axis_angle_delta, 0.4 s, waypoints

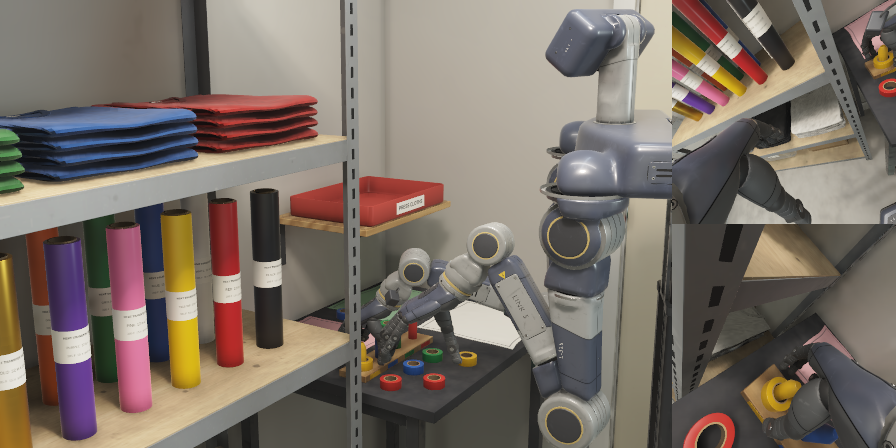R 518 -175 800, 0 0 -100, 100 0 0, 69, tips 15 5 125, 24 89 126, 6 89 126, -10 41 66, -21 39 59. L 334 141 946, 0 0 -100, -100 0 0, 96, tips 15 12 123, 21 -106 124, 4 -106 125, -13 -107 122, -28 -104 102. Base. Camera 116 1487 1490, 26 -94 -22, -97 -26 -2

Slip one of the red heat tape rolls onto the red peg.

right position: -0.5 0.3 5.3; rotation: -0.10 -0.91 -0.41 0.1; gripper: 5.2; thumb: 0.1 1.3 0.0; index: 0.0 -0.7 0.0; middle: 0.1 -0.8 -0.1; ring: 0.0 0.0 -0.2; little: 0.0 0.0 -0.2
left position: 0.0 0.0 0.0
